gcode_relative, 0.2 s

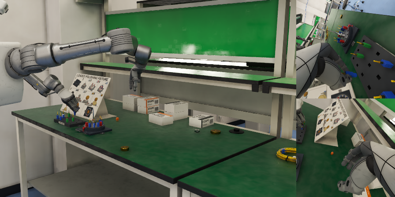R 661 -396 242, -5 8 -100, 75 66 2, 40, tips 14 23 134, 26 79 135, 7 79 135, -11 43 71. L 630 18 76, 44 -26 -86, 39 92 -9, 0, tips 17 -40 133, 18 -62 135, 7 -49 67, -11 -46 60. Base. Camera -944 -1373 515, 86 47 -18, 48 -88 0

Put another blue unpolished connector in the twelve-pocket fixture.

T1 G91 G1 X0.0 Y0.0 Z0.0 A0.0 B0.0 C0.0 S40.2
T2 G91 G1 X-9.5 Y-32.6 Z8.0 A-0.2 B0.4 C-7.8 S0.0
